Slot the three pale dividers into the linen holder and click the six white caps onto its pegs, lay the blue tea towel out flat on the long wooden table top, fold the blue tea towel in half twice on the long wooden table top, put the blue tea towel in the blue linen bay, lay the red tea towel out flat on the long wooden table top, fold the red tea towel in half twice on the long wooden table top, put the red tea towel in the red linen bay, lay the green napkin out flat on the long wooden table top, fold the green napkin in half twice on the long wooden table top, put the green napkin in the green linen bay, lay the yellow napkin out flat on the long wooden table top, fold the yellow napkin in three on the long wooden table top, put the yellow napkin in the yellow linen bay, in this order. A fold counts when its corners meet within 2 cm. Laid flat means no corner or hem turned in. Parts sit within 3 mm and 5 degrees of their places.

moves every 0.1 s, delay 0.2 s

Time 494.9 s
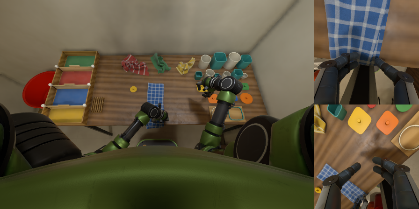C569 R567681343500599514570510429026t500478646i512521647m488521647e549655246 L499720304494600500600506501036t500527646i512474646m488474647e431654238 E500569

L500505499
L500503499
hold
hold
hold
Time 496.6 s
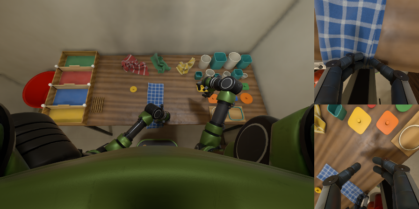C569 R567681343500599514570510429026t500478646i512521647m488521647e549655246 L502724304491600500600509501013t500515644i512485645m488486645e433654240 E500569

L500499499
hold
Lt500501501i500499501
Lm500499501
Lt500502501
hold
L499500499t500503501i500498500m500498500
L497499499t500507501i500494500m500493500
L496499498500500501500t500511501i500490500m500489500
L495499498t500511501i500490501m500489501
Lt500510501
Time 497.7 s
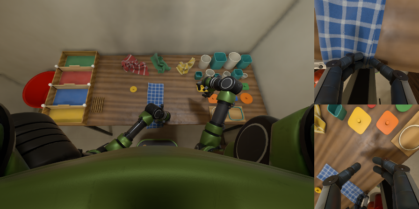C569 R567681343500599514570510429026t500478646i512521647m488521647e549655246 L502723304491600500600509501016t500517645i512483646m488484646e433654240 E500569

L497500499t500508500i500496500m500496500
Lt500507501
Lt500506501
hold
hold
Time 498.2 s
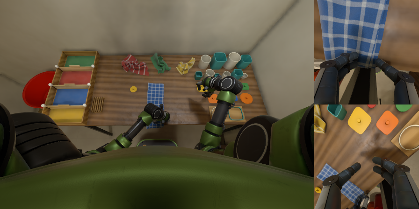C569 R567681343500599514570510429026t500478646i512521647m488521647e549655246 L501723304490599500599510501038t500528645i512473647m488473647e432654240 E500569

L499502499500500496500
L499502499500500493500
L499502499500500493500
L499502499t500503501
hold
Lt500501500
